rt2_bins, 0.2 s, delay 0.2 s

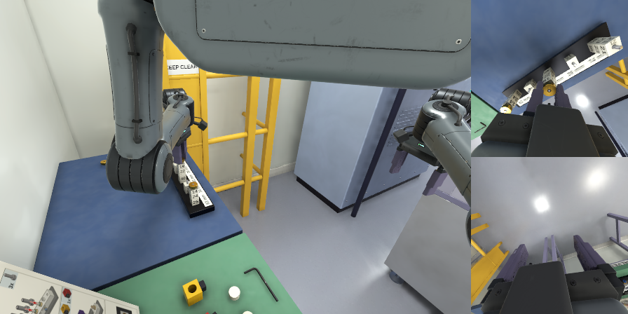R 300 -341 187, 0 0 -100, -87 -50 0, 94. L 313 365 123, 0 0 -100, 100 -5 0, 26. Base. Camera -324 13 538, 84 20 -50, 25 -97 3

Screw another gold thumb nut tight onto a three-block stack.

0 128 128 128 128 128 128 0 128 128 128 128 128 44 255 128 128 128
